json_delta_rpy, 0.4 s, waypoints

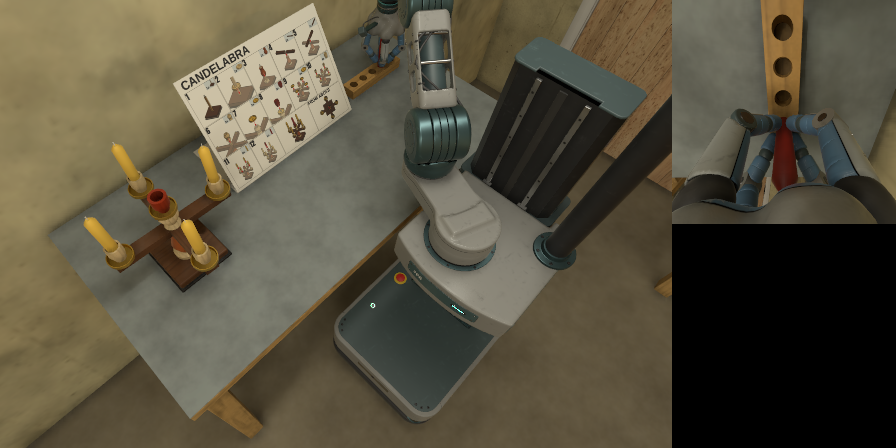R -297 -545 57, 0 0 -100, -71 -70 0, 16, tips 0 -17 157, 17 0 157, 0 18 158, -19 0 157. Base. Camera 595 137 938, -37 -36 -86, -71 71 1

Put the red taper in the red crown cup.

{"arm": {"position": {"x": 0.6, "y": 0.6, "z": 24.5}, "grip": 0.01, "thumb": {"thumb_x": 0.0, "thumb_y": 9.2, "thumb_z": -4.7}, "index": {"index_x": -11.3, "index_y": 0.0, "index_z": -5.1}, "middle": {"middle_x": 0.0, "middle_y": -13.6, "middle_z": -6.7}, "ring": {"ring_x": 12.4, "ring_y": 0.0, "ring_z": -6.3}}}
